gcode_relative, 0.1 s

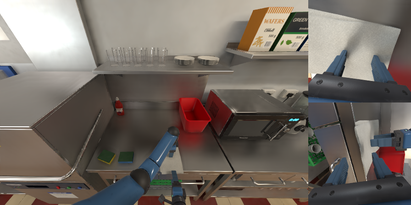R 379 -121 7, 93 0 -37, 37 0 93, 60. L 545 -118 16, 0 0 -100, 100 0 0, 61. Camera 117 0 771, 82 1 -58, 1 -100 0

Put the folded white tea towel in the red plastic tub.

T1 G91 G1 X0.0 Y0.1 Z0.0
T2 G91 G1 X-3.0 Y0.3 Z0.4
